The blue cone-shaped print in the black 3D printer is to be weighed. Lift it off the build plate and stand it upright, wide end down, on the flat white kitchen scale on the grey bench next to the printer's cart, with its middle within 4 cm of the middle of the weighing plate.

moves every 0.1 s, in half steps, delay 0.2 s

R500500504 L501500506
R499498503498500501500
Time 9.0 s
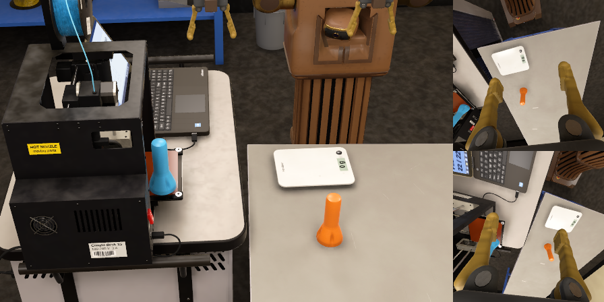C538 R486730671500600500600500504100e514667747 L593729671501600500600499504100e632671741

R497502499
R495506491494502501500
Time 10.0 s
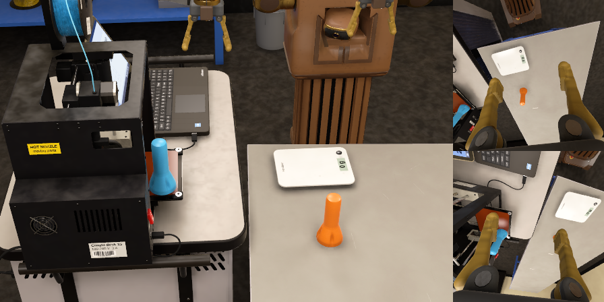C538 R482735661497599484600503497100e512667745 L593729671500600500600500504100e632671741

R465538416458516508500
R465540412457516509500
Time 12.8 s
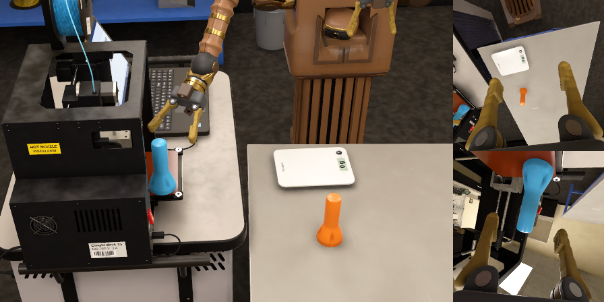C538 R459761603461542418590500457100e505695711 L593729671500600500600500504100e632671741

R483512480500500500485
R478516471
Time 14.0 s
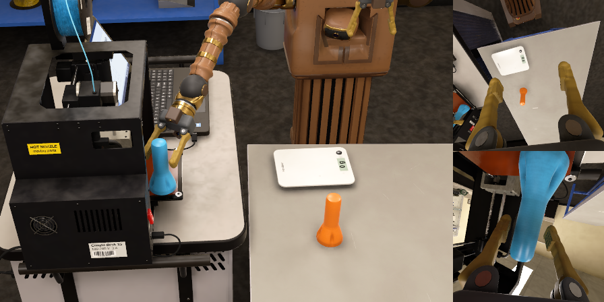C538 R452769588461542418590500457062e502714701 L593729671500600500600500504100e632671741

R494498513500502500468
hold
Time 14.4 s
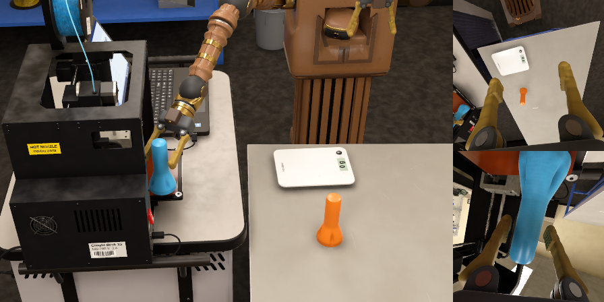C538 R452769587461542418590500457053e502715700 L593729671500600500600500504100e632671741

hold
hold
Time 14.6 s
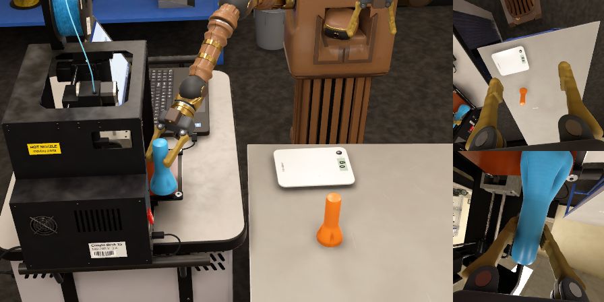C538 R452769587461542418590500456033e502715700 L593729671500600500600500504100e632671741

R495496512500500500496
hold
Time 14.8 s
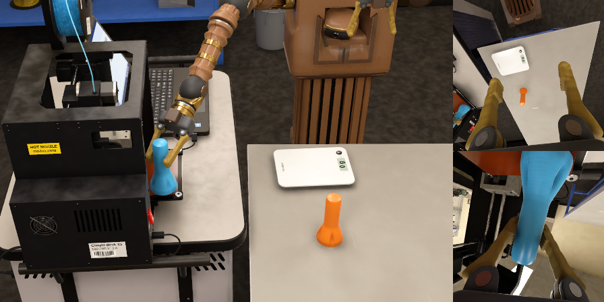C538 R452769587461542418590500456033e502715700 L593729671500600500600500504100e632671741

hold
hold
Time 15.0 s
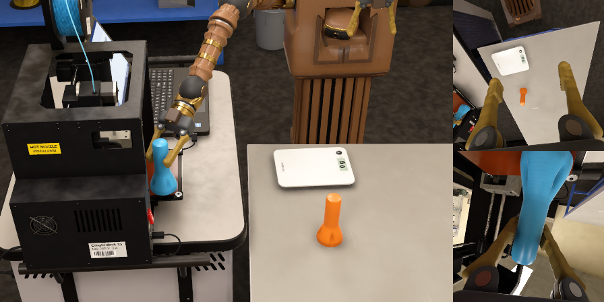C538 R452769587461542418590500457033e502715700 L593729671500600500600500504100e632671741

hold
hold
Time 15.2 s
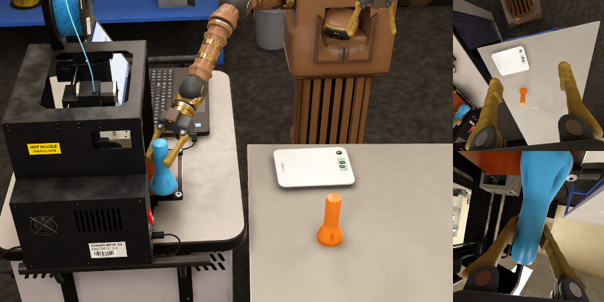C538 R452769587461542418590500457033e502715700 L593729671500600500600499504100e632671741

hold
hold
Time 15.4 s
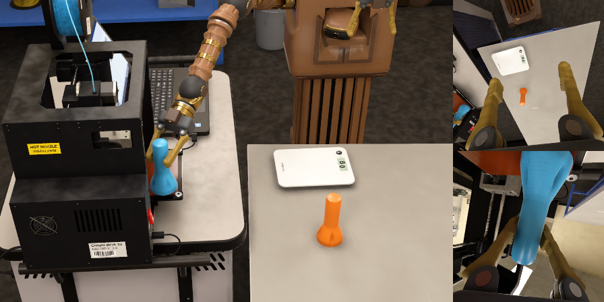C538 R452769587461542418590500457032e502715700 L593729671500600500600499504100e632671741

hold
hold
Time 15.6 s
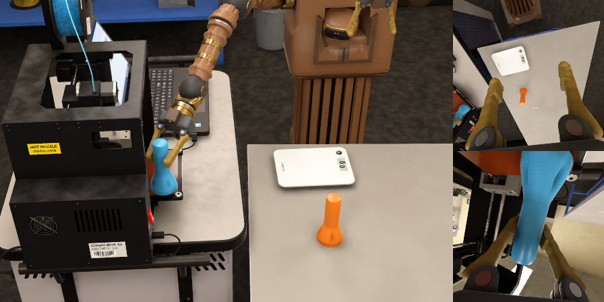C538 R452769587461542418590500457032e502715700 L593729671500600500600500504100e632671741

R495496515
hold
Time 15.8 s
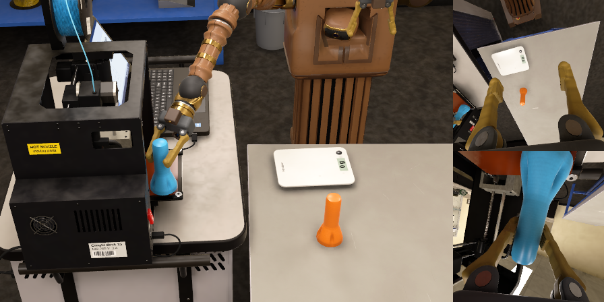C538 R452769587461542418590500457032e502715700 L593729671500600500600499504100e632671741

hold
R495496515
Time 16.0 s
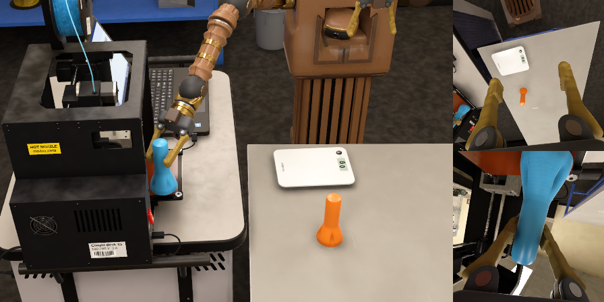C538 R452769587461542418590500457032e502715700 L593729671500600500600500504100e632671741

hold
hold
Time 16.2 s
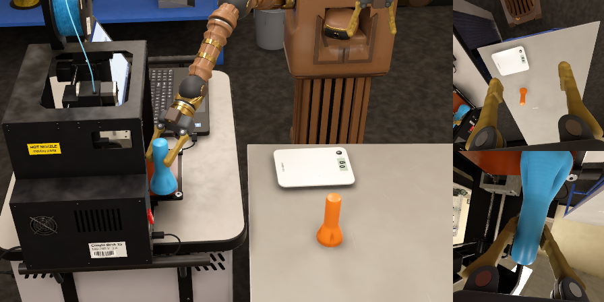C538 R452769587461542418590500457032e502715700 L593729671500600500600500504100e632671741

hold
R494492513
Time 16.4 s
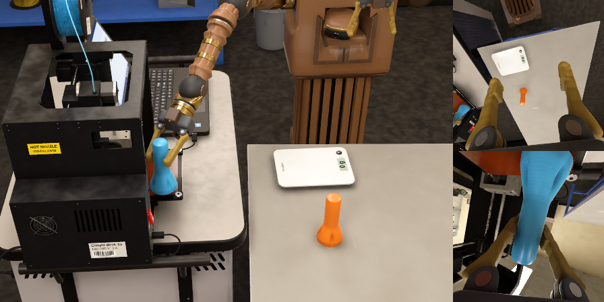C538 R452769587461542418590500457032e502714701 L593729671500600500600500504100e632671741

R494488513
R495480512
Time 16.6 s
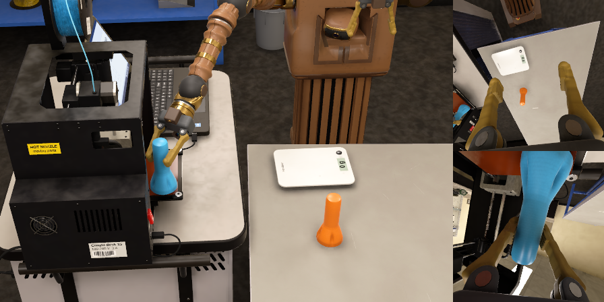C538 R452769587461542418590500457032e502714701 L593729671500600500600500504100e632671741

R496474514
R499470514
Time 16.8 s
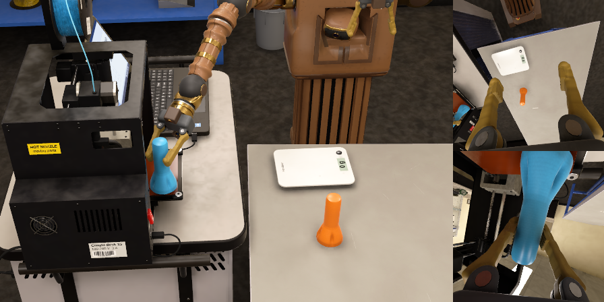C538 R452768587461542418590500457032e502714701 L593729671500600500600500504100e632671741

R498466517
R497466515
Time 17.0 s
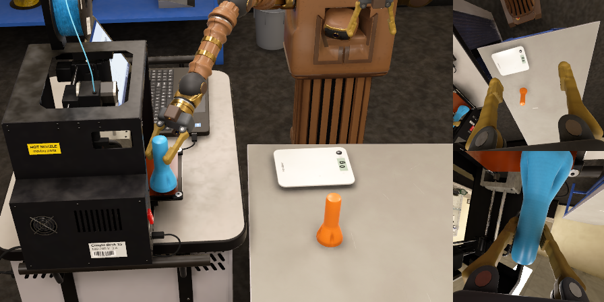C538 R452767587461542418590500457032e502713701 L593729671500600500600499504100e632671741

R497468515
R498474513
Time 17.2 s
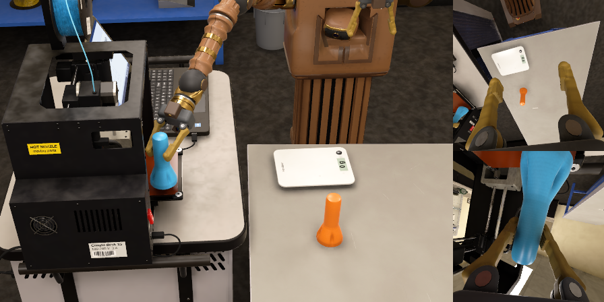C538 R452764588461542418590500457032e502712701 L593729671500600500600499504100e632671741

R498480513
hold
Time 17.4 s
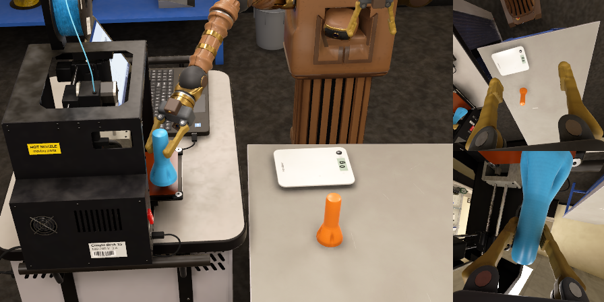C538 R452762588461542418590500457032e502710702 L593729671500600500600499504100e632671741

hold
hold
